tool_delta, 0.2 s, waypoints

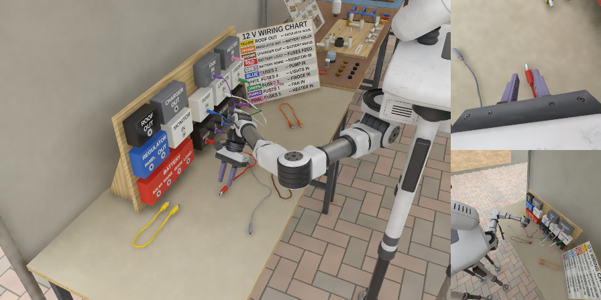R -46 999 1112, -30 87 -40, -80 0 60, 30. Base. Camera 1051, -3 61 79, 100 4 0

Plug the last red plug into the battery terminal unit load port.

R491502511503500495500 B500500500
